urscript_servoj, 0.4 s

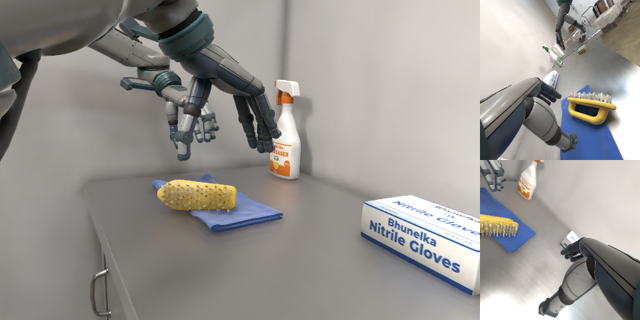R joints 112 37 96 103 52 98 -156, 536 -19 185, 0 1 -100, 97 25 1, 93, tips 15 -10 122, 21 103 119, 4 105 123, -12 105 120, -28 102 98. L joints 152 24 -17 79 68 -87 -83, 568 315 138, 13 -24 -96, -40 87 -27, 76, tips 15 -2 122, 21 -92 122, 4 -94 123, -12 -93 119, -28 -92 103. Torso joints 734. Camera 378 -497 276, 35 91 -21, 94 -35 3
servoj([1.9544, 0.6401, 1.6728, 1.7957, 0.9099, 1.7062, -2.7226]) # right
rq_move(0) # right
set_thumb([0.015, -0.010, 0.122]) # right
set_index([0.021, 0.103, 0.119]) # right
set_middle([0.004, 0.105, 0.123]) # right
set_ring([-0.012, 0.105, 0.120]) # right
set_little([-0.028, 0.102, 0.098]) # right
servoj([2.6443, 0.4267, -0.2915, 1.3775, 1.1915, -1.5128, -1.4479]) # left
rq_move(48) # left
set_thumb([0.015, -0.002, 0.122]) # left
set_index([0.021, -0.092, 0.122]) # left
set_middle([0.004, -0.094, 0.123]) # left
set_ring([-0.012, -0.093, 0.119]) # left
set_little([-0.028, -0.092, 0.103]) # left
set_torso([0.734])

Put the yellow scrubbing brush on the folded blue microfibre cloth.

servoj([1.9544, 0.6378, 1.6717, 1.7933, 0.9102, 1.7067, -2.7235]) # right
set_index([0.021, 0.103, 0.120]) # right
set_ring([-0.012, 0.106, 0.119]) # right
servoj([2.4749, 0.4909, -0.1235, 1.1748, 1.2294, -1.8189, -1.3907]) # left
rq_move(69) # left
set_thumb([0.015, -0.007, 0.122]) # left
set_index([0.021, -0.088, 0.123]) # left
set_middle([0.004, -0.090, 0.123]) # left
set_ring([-0.012, -0.088, 0.119]) # left
set_little([-0.028, -0.090, 0.104]) # left
